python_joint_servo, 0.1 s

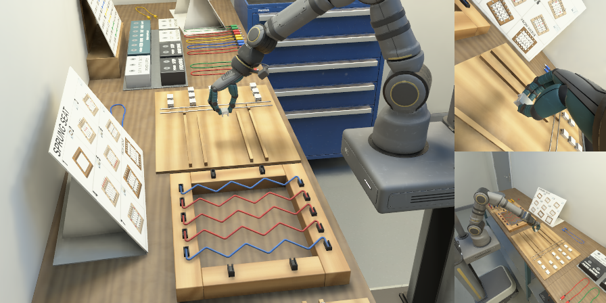R joints 31 17 0 111 44 25 -67, 486 -180 101, -1 -1 -100, 100 0 -1, 14, tips 13 26 104, 21 52 105, 6 52 105. Torso joints 574. Base. Camera 636 1123 743, -10 -85 -51, -99 13 -2
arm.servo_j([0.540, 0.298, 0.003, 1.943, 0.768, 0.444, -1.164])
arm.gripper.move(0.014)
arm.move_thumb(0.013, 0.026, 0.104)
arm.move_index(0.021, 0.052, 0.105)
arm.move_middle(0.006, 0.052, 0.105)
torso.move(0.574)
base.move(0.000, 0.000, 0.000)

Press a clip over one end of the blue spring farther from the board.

arm.servo_j([0.349, 0.256, -0.010, 1.990, 0.645, 0.352, -0.907])
arm.gripper.move(0.000)
arm.move_thumb(0.015, 0.045, 0.098)
arm.move_index(0.019, 0.043, 0.101)
arm.move_middle(0.005, 0.044, 0.102)
